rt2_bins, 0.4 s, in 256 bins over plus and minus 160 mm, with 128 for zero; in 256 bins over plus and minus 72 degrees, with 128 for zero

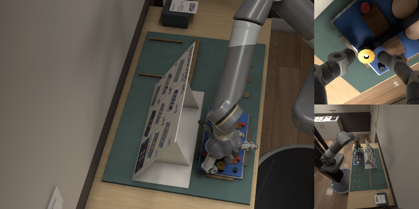R 308 383 68, -1 -2 -100, -40 -92 3, 35, tips 0 -30 176, 30 125 157, 0 28 178, -30 125 157. Base. Camera 36 1221 1487, 32 -53 -78, -88 -47 -4

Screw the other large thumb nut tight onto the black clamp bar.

0 128 128 128 128 128 104 220 128 134 128 128 128 128 128 122 128 128 128 128 128 128 128
